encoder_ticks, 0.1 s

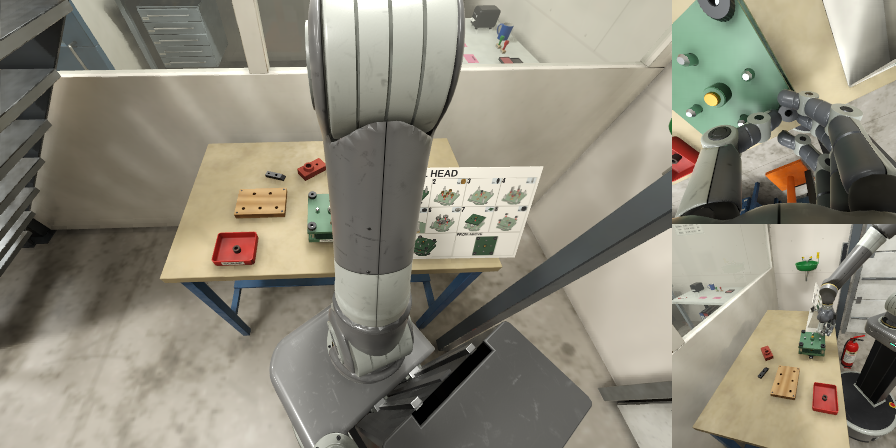R joints 15 9 -20 136 -5 41 108, 354 -195 122, -1 0 -100, -92 -38 1, 18, tips 0 -15 173, 30 1 171, 0 27 179, -30 2 171. Torso joints 816. Base. Head -36 55. Camera -1 118 794, 46 -34 -82, -59 -81 0
2214,2155,1818,3598,1990,2518,3272,18,0,-15,173,30,1,171,0,27,179,-30,2,171,816,0,0,2048,1638,2674

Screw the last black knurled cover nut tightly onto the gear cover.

2197,2157,1782,3595,2003,2515,3437,2,0,10,159,30,3,172,0,2,170,-30,4,172,816,0,0,2048,1638,2674
